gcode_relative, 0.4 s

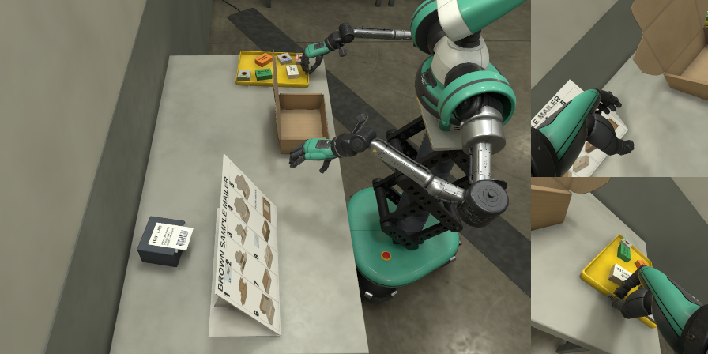R 442 -391 19, 18 0 -98, 98 0 18, 0, tips 16 40 124, 21 52 126, 8 52 125, -13 51 122, -26 48 109. L 489 262 175, 18 -7 -98, -92 34 -19, 69, tips 14 -5 124, 21 -89 125, 4 -89 125, -12 -90 122, -28 -91 108. Base. Camera 618 1160 1208, 0 -63 -77, -100 0 0

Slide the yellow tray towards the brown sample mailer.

T1 G91 G1 X-11.9 Y0.4 Z1.2
T1 M100 (thumb) -5.1 -42.5 25.0
T1 M100 (index) 2.5 26.9 13.8
T1 M100 (middle) 3.7 14.8 8.3
T1 M100 (ring) -1.1 7.6 2.9
T1 M100 (little) -0.9 2.3 0.6
T2 G91 G1 X0.0 Y0.0 Z0.0 A0.0 B0.0 C0.0 S69.7
